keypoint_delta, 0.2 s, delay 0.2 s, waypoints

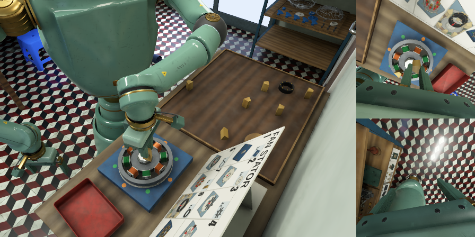R -467 805 442, 0 100 0, -100 0 1, 108. L -78 543 362, 0 100 1, -37 1 -93, 18. Base. Camera 1491, 1 75 66, 100 -1 0

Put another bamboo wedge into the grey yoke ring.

R501500500498500501498499498 L474508469506500505494500491 B500500500
